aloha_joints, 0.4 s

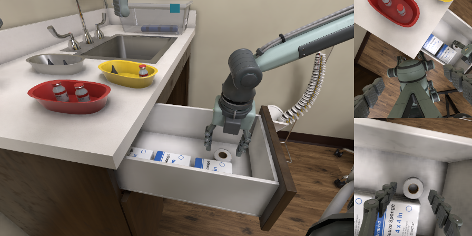R joints -9 117 -4 140 87 -63 102, 362 -346 741, 12 -13 -98, -74 -67 0, 69. L joints 118 6 -68 84 -62 115 -90, 402 -68 1069, 0 0 -100, 0 -100 0, 116. Torso joints 230. Camera 141 -47 1104, 67 -44 -60, -55 -84 0
[2.067, 0.111, -1.189, 1.465, -1.075, 2.009, -1.577, 1.00, -0.150, 2.047, -0.065, 2.444, 1.524, -1.102, 1.782, 0.60, 0.230]

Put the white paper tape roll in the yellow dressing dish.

[2.067, 0.111, -1.189, 1.465, -1.075, 2.009, -1.576, 1.00, -0.202, 2.031, -0.067, 2.441, 1.466, -1.083, 1.810, 0.60, 0.230]
